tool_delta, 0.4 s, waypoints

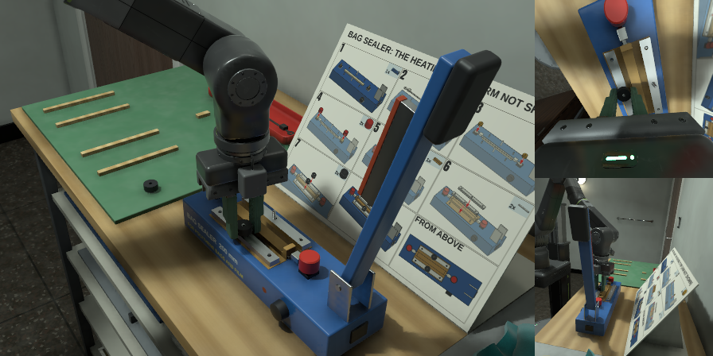R -29 494 623, 0 100 0, 91 0 40, 23. Base. Camera 571, 0 55 83, 100 -1 0

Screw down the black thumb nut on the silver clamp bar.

R500500500500500511477 B500500500
